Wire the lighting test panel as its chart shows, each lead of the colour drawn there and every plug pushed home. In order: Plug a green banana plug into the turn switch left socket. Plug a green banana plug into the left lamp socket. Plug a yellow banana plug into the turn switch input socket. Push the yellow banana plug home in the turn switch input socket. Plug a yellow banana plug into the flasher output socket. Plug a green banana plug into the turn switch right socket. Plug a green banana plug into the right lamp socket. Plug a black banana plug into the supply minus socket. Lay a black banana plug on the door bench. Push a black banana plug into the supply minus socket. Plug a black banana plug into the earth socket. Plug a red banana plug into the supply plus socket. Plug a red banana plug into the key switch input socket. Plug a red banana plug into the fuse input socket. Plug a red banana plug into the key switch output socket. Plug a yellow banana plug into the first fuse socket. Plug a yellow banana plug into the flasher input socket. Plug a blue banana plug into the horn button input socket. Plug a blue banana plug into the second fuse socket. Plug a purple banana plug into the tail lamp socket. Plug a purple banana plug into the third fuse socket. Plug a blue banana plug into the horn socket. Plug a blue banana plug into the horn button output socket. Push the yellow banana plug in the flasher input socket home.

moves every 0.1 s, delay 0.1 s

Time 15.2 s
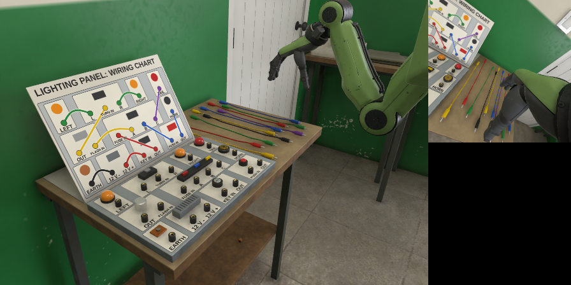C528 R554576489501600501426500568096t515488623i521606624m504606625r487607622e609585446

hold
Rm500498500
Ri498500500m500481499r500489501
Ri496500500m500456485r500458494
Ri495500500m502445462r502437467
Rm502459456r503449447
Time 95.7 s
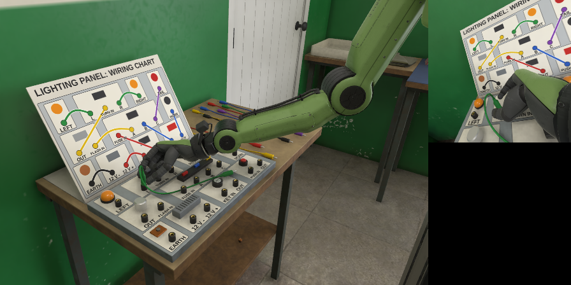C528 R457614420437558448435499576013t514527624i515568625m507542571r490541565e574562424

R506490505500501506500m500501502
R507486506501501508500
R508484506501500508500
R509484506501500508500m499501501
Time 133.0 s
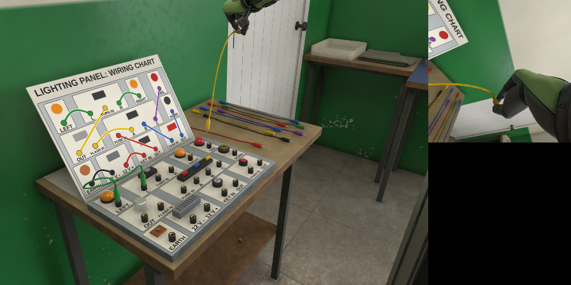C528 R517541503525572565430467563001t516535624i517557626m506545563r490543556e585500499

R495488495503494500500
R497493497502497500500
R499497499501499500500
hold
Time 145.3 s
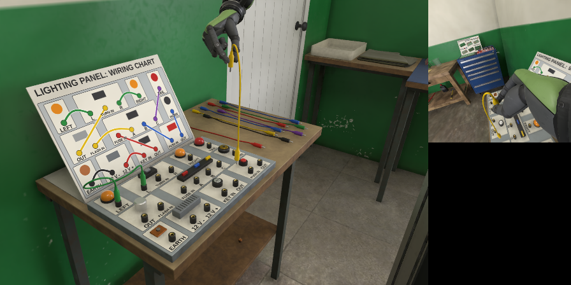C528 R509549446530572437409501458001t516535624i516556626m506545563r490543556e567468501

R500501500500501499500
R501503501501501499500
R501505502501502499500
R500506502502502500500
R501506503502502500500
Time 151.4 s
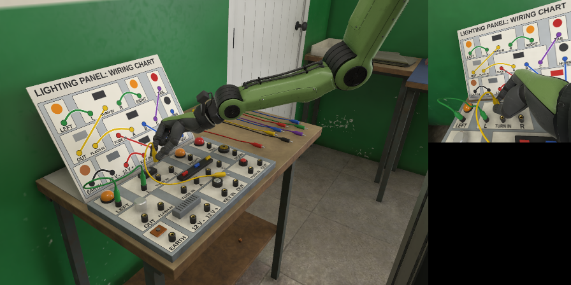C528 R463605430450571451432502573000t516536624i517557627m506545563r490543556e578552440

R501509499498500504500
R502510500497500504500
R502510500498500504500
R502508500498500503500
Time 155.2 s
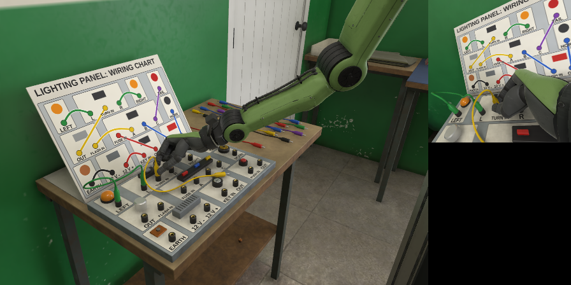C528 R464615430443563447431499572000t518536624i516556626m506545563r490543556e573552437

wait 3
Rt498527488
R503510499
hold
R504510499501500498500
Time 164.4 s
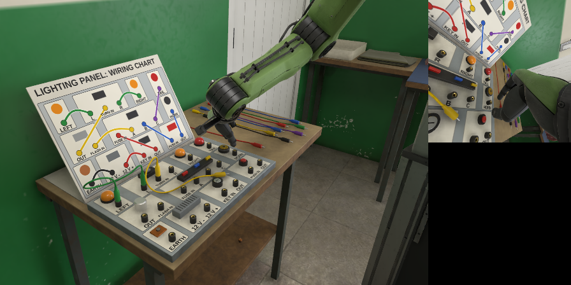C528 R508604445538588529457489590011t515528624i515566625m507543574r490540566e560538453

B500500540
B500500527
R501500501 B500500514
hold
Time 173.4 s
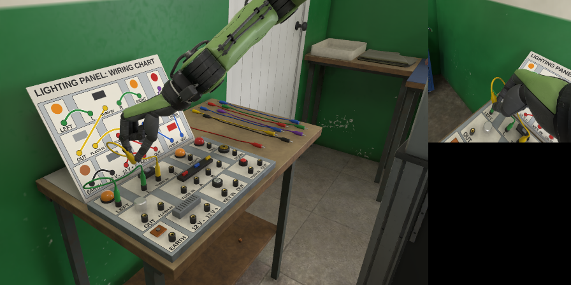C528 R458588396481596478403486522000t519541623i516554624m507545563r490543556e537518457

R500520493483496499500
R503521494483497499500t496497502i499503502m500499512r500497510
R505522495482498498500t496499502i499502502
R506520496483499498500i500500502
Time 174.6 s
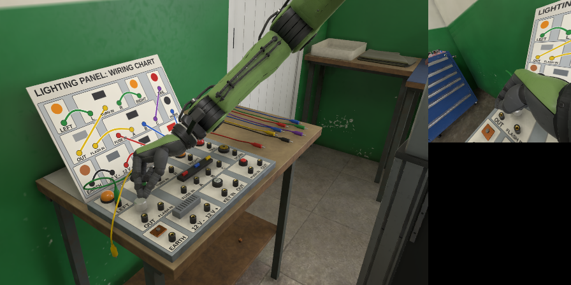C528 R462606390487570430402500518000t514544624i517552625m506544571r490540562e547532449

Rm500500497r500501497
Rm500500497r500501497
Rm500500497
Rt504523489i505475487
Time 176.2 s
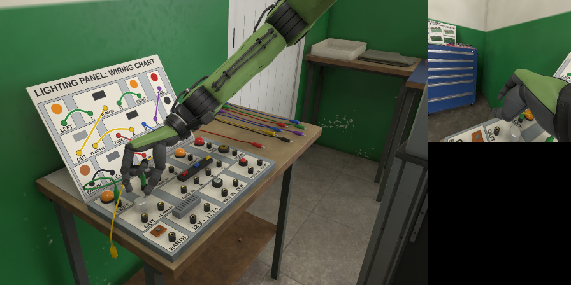C528 R461600385483586451407470479011t515528625i515565625m507544574r490540566e544529451

R498498491511491512500
R498499491511491512500
R498500491512492512500
R497500490512492512500
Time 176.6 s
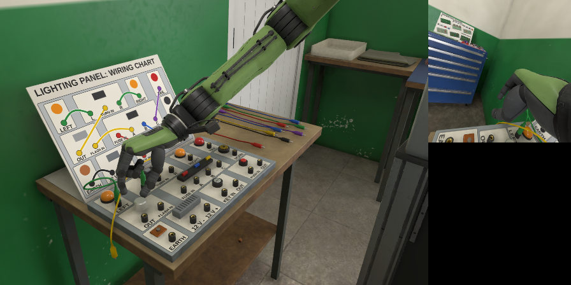C528 R460599382474589463417459461014t515526624i515567625m507544574r490540566e544531449

R498500489512492512500
R499501490512492512500t500501500
R499502490512493511500
R499504490513493511500
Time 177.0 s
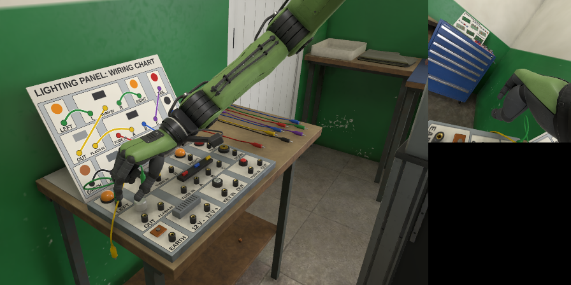C528 R459600378462589475431455444014t515526624i515567625m507544574r490540566e544534446

R499504490514493511500
R499506490514493511500i500499500
R499507490514493510500
R500509490514494510500
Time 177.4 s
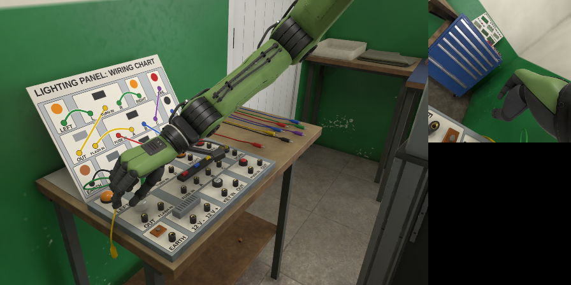C528 R458602374449585488445458428013t515527624i515567625m507544574r490540566e546538441

R500510491515494509500
R500510491516494509500
R501511490516493508500
R502511491515494507500
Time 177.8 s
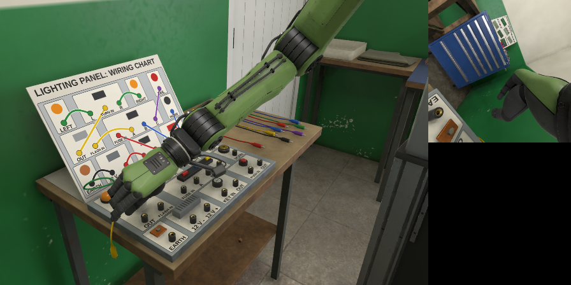C528 R458607370438579502457468415013t515527624i515566625m507544574r490540566e548543434

R502510492515494506500
R501508492513494505500
R502508494510495504500
R501506495508497503500
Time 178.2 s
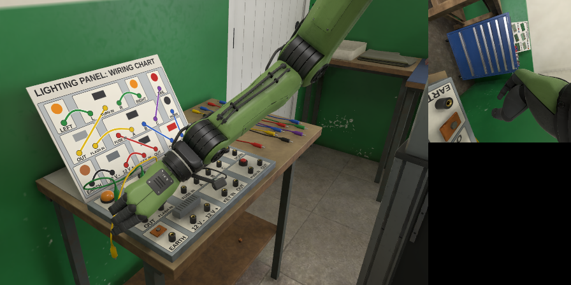C528 R458611367431571512468484407013t515527624i515566625m507544574r490540566e549546427

R501503497505498501500
R501501498503499501500
hold
R500500500500500500500
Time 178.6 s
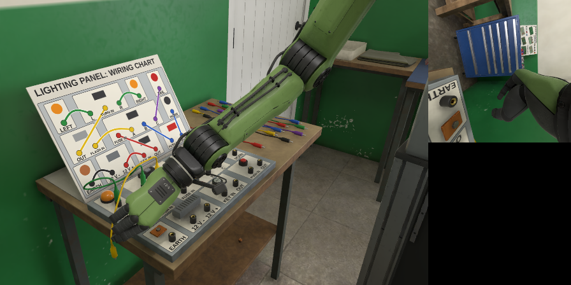C528 R458613366428568515472491404013t515527624i515566625m507544574r490540566e549547425

hold
hold
R500498500499501499500
R499496499497502498500
R497492498493504497500
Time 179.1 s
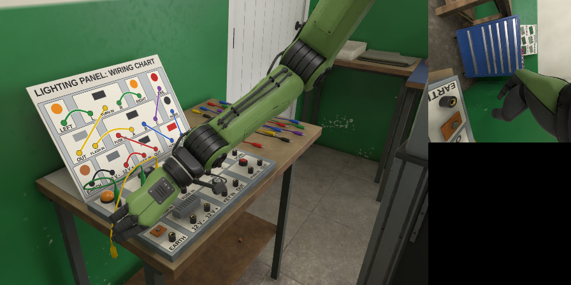C528 R458613366429569515471491405013t515527624i515566625m507544574r490540566e549547425

R496489496490506496500
R496486496489508494500
R496485496487509493500
R496486494486510492500
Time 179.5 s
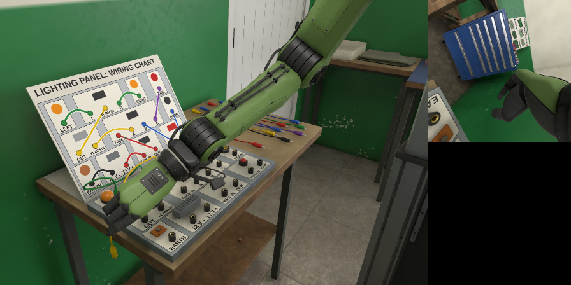C528 R457608364436576511460480411013t515527624i515566625m507544574r490540566e548546426

R498488493487509492500
R499489491487509492500
R501491491487509492500
R502492490486509492500
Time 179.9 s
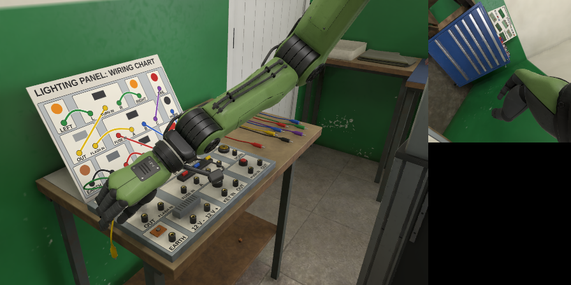C528 R456603361446584503445468423013t515527624i515566625m507544574r490540566e546545427

R502493491487509492500
R503493490487509492500
R504494490487509491500
R504494490487509491500
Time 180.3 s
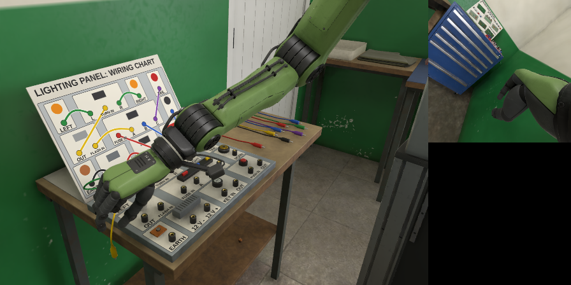C528 R458599356457590493432462438013t515527624i515566625m507544574r490540566e546545427

R504494490487509491500
R505494490487509491500
R505494490487509491500
R505494490487509491500
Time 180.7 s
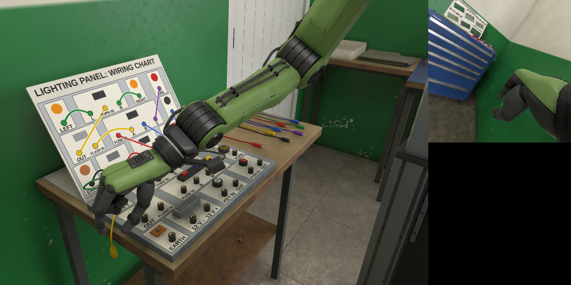C528 R459597351467592480419461456013t515527624i515566625m507544574r490540566e547546426

R505495490487509491500
R505495490488509491500
R505495490488509491500
R505496490487509491500
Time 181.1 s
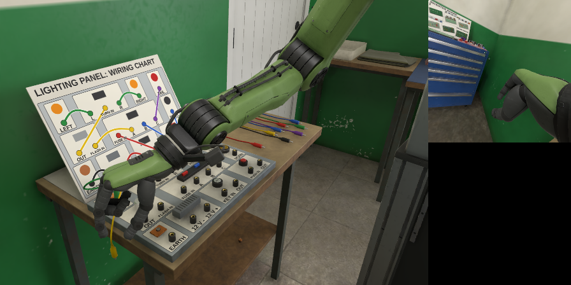C528 R461594347476591466409466475013t515527624i515566625m507544574r490540566e547547424

R505496491487509491500
R505495491488509491500
R506495490488509491500
R506496490488509491500
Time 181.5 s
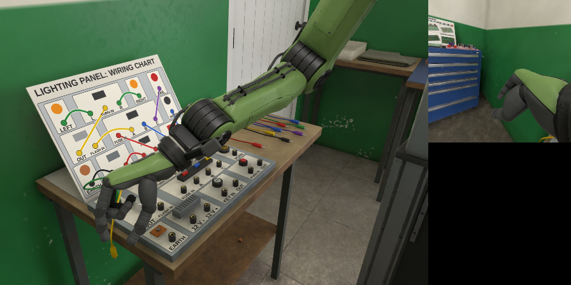C528 R463591342482586452403476493013t515527624i515566625m507544574r490540566e549548422

R506496491488510490500
R505496492488509491500
R505497493489508492500
R504498494492506494500
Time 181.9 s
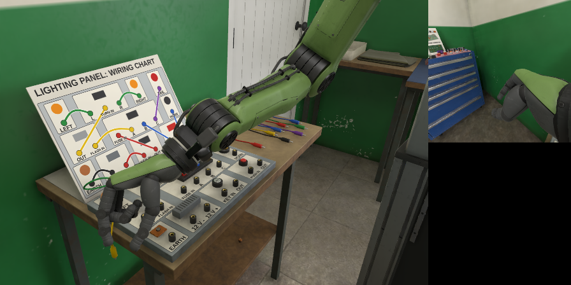C528 R465589339485579440401489510013t515527624i515566625m507544574r490540566e550549420

R503498495494505495500
R502498497496504496500
R502499498497502498500
hold
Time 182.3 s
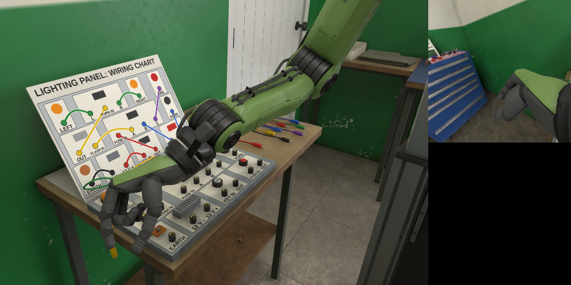C528 R466589337486574434402498518013t515527624i515566625m507544574r490540566e551550419

hold
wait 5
B500500497
B500500488
B500500475
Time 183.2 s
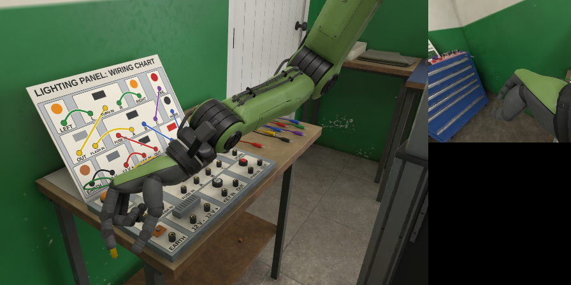C528 R467589337486574434402498518013t515527624i515566625m507544574r490540566e552550419

B500500461
B500500449
R500500502 B500500440
B500500432
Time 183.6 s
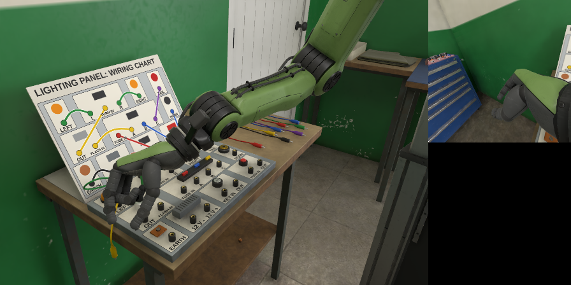C528 R463589353479574436404498528013t515527624i515566625m507544574r490540566e556550426

B500500427
B500500424
B500500423
B500500425
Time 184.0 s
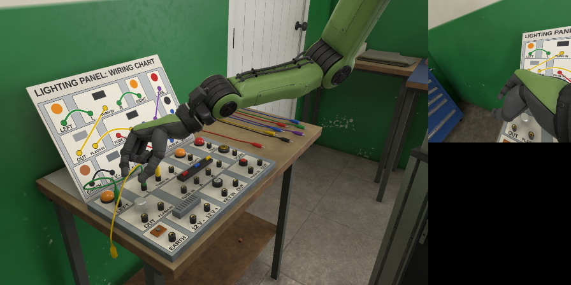C528 R460589387466574441412498548013t515527624i515566625m507544574r490540566e567550438

R500499500 B500500429
B500500437
B500500446
B500500456
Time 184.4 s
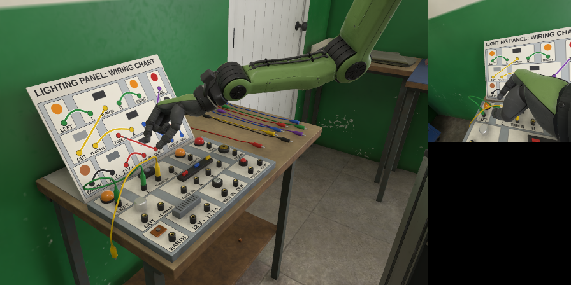C528 R465589420455574450424498565013t515527624i515566625m507544574r490540566e580550448

R499500499 B500500468
B500500482
R499500499
R499500498
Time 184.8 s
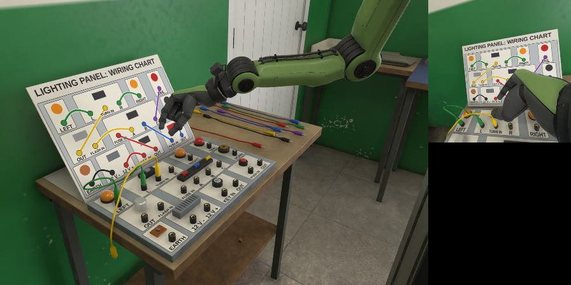C528 R470589435450574455431498572013t515527624i515566625m507544574r490540566e587550451

hold
hold
hold
R500504501
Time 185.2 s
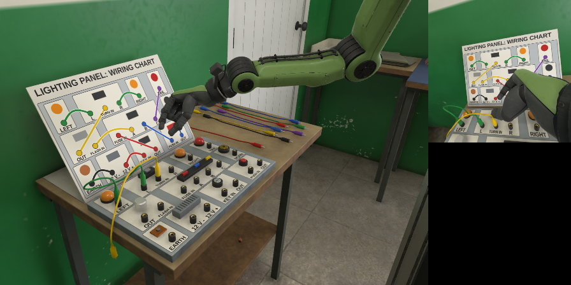C528 R470589435450574455431498572013t515527624i515566625m507544574r490540566e587550451

R500510501
R499519501499500499500
R498526501
R498530501499500499500
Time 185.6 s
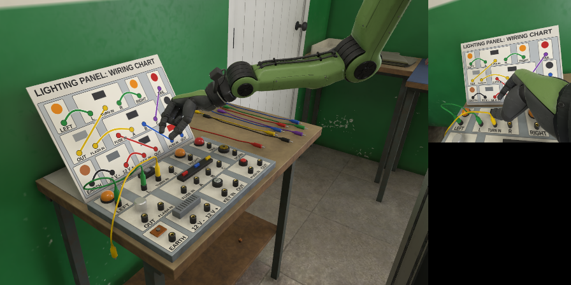C528 R470593435450574454431498572013t515527624i515566625m507544574r490540566e586550450

R499530500
R498527498499500500500
R496523497
R494518496500500500500
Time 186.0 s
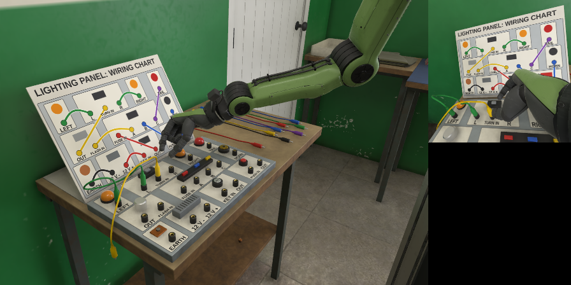C528 R469606435451573453431500572013t515527624i515566625m507544574r490540566e583552445

R493515494500499499500
R491511493
R491509492
R492506492500499500500
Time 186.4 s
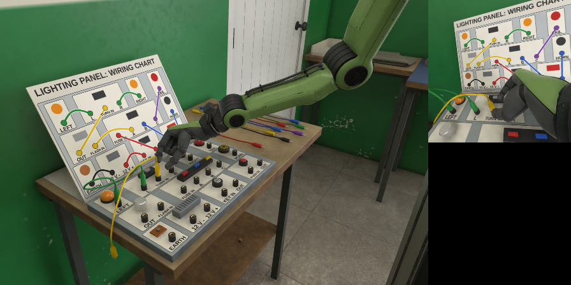C528 R466612432452573452430501572013t515527624i515566625m507544574r490540566e578552441

R494504494
R496502496
R497501498
R499500499
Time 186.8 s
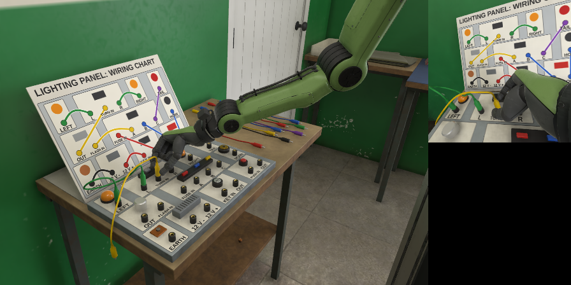C528 R463614430452573452430501571013t515527624i515566625m507544574r490540566e574552438

hold
hold
R500500500
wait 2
Rt500505500i500497500
Ri500496500
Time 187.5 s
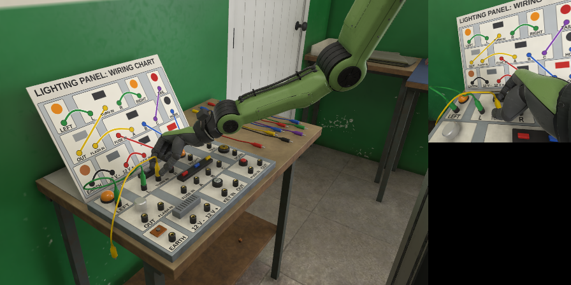C528 R463615429452573452430501571012t515527624i515566625m507544574r490540566e573552437

Rt500505500i500496500
Rt500505500i500496500
Rt500500499i500496500
Rt500500499i500495500
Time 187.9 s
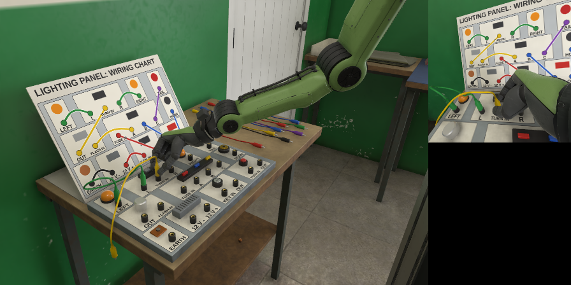C528 R463614429452573452430501571005t515532625i515561625m507544574r490540566e573552437

Rt500499500i500495500
Ri500495500
Ri500499499
R500500499t501511497i502490496m500500498r500500498
